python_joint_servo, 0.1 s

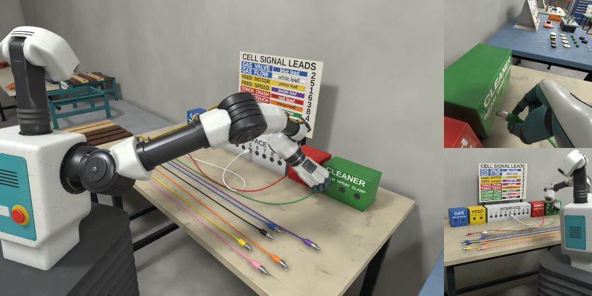R joints -29 123 68 -99 60 -40, 470 -690 57, 41 -29 -87, -57 -82 0, 4, tips 16 33 125, 17 58 126, 6 45 63, -10 43 56, -22 42 51. Torso joints 217. Base. Camera -434 -605 587, 87 26 -42, 29 -96 1
arm.servo_j([-0.509, 2.141, 1.187, -1.727, 1.048, -0.694])
arm.gripper.move(0.004)
arm.move_thumb(0.016, 0.033, 0.125)
arm.move_index(0.017, 0.058, 0.126)
arm.move_middle(0.006, 0.045, 0.063)
arm.move_ring(-0.010, 0.043, 0.056)
arm.move_little(-0.022, 0.042, 0.051)
torso.move(0.217)
base.move(0.000, 0.000, 0.000)

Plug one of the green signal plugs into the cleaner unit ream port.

arm.servo_j([-0.506, 2.137, 1.186, -1.730, 1.043, -0.702])
arm.gripper.move(0.000)
arm.move_thumb(0.017, 0.042, 0.122)
arm.move_index(0.018, 0.047, 0.123)
arm.move_ring(-0.010, 0.042, 0.056)
